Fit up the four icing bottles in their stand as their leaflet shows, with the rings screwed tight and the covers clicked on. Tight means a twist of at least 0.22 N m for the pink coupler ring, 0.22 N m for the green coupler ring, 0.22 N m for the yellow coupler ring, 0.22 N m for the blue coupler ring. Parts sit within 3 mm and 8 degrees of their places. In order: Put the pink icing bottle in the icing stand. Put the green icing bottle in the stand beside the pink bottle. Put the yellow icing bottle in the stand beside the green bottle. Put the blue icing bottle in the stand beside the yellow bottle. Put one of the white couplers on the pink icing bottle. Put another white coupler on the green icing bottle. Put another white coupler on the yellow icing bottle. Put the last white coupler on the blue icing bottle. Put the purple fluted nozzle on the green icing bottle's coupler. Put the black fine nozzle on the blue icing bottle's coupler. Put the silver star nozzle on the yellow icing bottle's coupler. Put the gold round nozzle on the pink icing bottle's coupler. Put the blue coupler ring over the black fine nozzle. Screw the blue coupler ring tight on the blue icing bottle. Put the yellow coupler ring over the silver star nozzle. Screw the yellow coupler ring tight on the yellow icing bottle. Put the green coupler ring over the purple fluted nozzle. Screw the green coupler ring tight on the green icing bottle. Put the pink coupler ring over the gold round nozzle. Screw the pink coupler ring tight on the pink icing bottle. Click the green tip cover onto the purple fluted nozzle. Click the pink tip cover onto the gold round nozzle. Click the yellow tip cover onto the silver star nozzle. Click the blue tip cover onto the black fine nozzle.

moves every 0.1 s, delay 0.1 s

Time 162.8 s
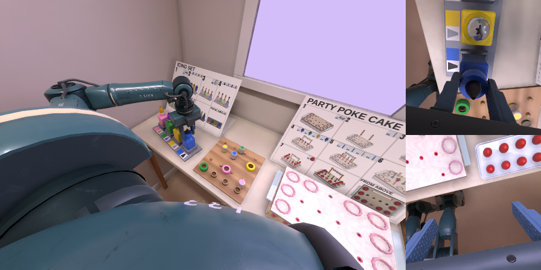C546 R610559229501600499579499438110e612532159 L481604354501600500593499536038e409546332 E538546

L499500500500559501500
L499500500500559500500
L499500500500558500500
L500500500500558501500
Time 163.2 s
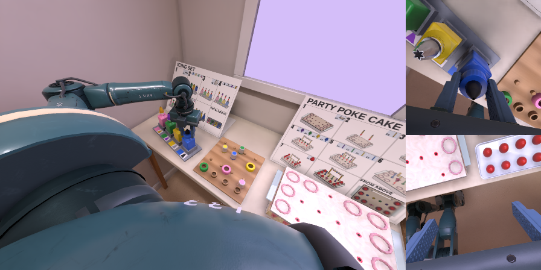C546 R610559229501600499579499438110e612532159 L481604354501600500586499449038e408545331 E538546

L500500500500551501500
L500500500500529501500
hold
L499500500500501500500
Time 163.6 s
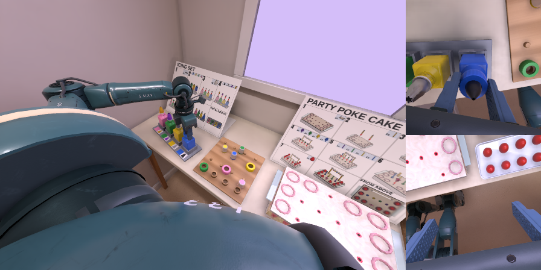C546 R610559229501600499579499438110e612532159 L481604354500600499544500410038e409545332 E538546

hold
hold
L500500500500500500514
L500500500500500500509
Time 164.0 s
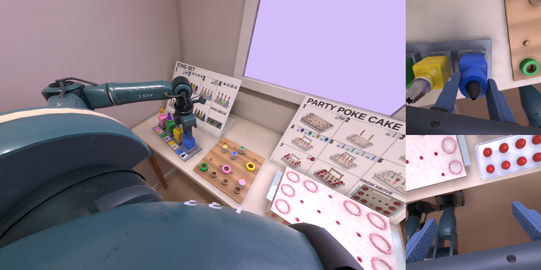C546 R610559229501600499579499438110e612532159 L481604354500600499544499410038e409545331 E538546

hold
hold
L500500500500493501500
L500499500500471500500
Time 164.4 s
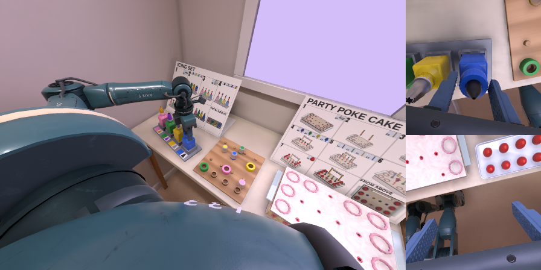C546 R610559229501600499579499438110e612532159 L481604354500600499545499411047e409545332 E538546

L500499500500450500500
L500500500500443500500
L500501500500442500500
L500501500500441500500e501498501
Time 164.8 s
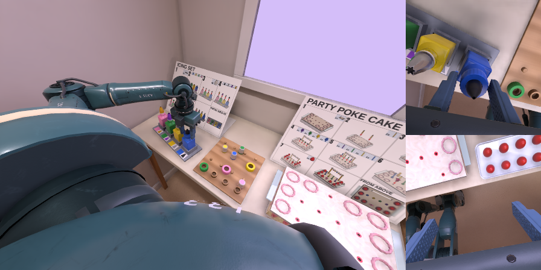C546 R610559229501600499579499438110e612532159 L481604355500600500593500464047e409546332 E538546

L500500500500441500500
L500500500500441500500
L500500500500441500500
L500500500500441500500
